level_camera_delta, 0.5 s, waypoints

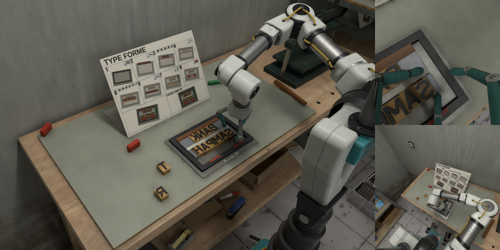R 225 810 887, 7 93 36, 92 8 -39, 59, tips 0 -38 199, 29 17 199, -31 19 199. Base. Camera 854, 4 67 74, 100 -5 0

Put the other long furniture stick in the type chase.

R502474503499499500498t500503500i501500500m500500500 B500500500
